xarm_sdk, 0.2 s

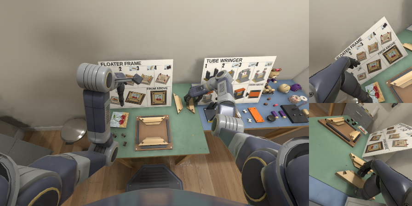R 540 -271 33, 0 5 -100, 4 100 5, 38, tips 15 20 124, 24 73 125, 6 73 125, -10 40 66, -21 39 60. L 448 120 275, 0 0 -100, -100 0 0, 96, tips 15 12 123, 21 -106 124, 4 -106 125, -13 -107 122, -28 -104 102. Base. Camera 104 -4 710, 54 -3 -84, -5 -100 0
right.set_servo_cartesian([540.3, -270.7, 33.2, 177.3, 0.0, 177.9])
right.set_gripper_position(338)
right.move_thumb(14.7, 19.9, 124.4)
right.move_index(24.0, 73.1, 125.4)
right.move_middle(5.9, 73.0, 125.1)
right.move_ring(-9.7, 40.1, 65.9)
right.move_little(-21.0, 38.7, 60.0)
left.set_servo_cartesian([448.1, 119.9, 275.3, 179.9, 0.1, -90.0])
left.set_gripper_position(850)
left.move_thumb(15.0, 12.0, 123.1)
left.move_index(21.1, -105.7, 124.2)
left.move_middle(4.0, -106.2, 125.3)
left.move_ring(-12.6, -106.9, 121.5)
left.move_little(-28.2, -104.4, 102.2)
base.move(0.0, 0.0, 0.0)

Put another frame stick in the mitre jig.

right.set_servo_cartesian([540.5, -271.3, 28.3, 177.3, 0.0, 178.0])
right.set_gripper_position(336)
right.move_thumb(15.1, 19.9, 124.4)
right.move_index(24.1, 73.1, 125.4)
right.move_middle(5.9, 72.9, 125.1)
right.move_ring(-9.7, 40.0, 65.8)
right.move_little(-20.7, 38.6, 60.1)
left.set_servo_cartesian([448.2, 119.9, 275.3, 180.0, 0.1, -90.0])
base.move(-0.2, 0.2, 0.0)
